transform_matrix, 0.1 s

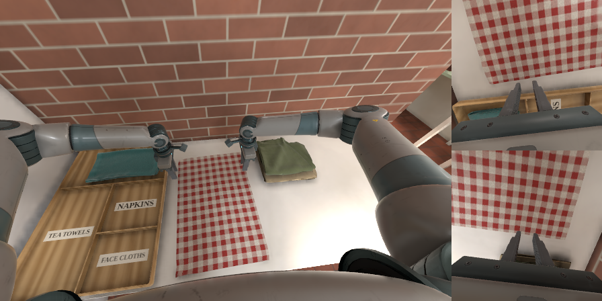R 583 -153 888, 0 0 -100, 100 3 0, 33. L 573 193 889, 0 0 -100, -100 -3 0, 32. Base. Head -7 51. Camera 133 -8 1575, 63 -7 -78, -11 -99 0
right matrix: -0.033 0.999 -0.004 0.583 0.999 0.033 -0.004 -0.153 -0.004 -0.004 -1.000 0.888; gripper: 0.033
left matrix: 0.029 -1.000 -0.003 0.573 -1.000 -0.029 0.004 0.193 -0.004 0.003 -1.000 0.889; gripper: 0.032
base: 0.000 0.000 0.000
head: -0.114 0.884

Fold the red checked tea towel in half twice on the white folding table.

right matrix: -0.038 0.999 0.004 0.652 0.999 0.038 -0.004 -0.154 -0.004 0.004 -1.000 0.892
left matrix: 0.036 -0.999 0.003 0.640 -0.999 -0.036 0.004 0.187 -0.004 -0.003 -1.000 0.893
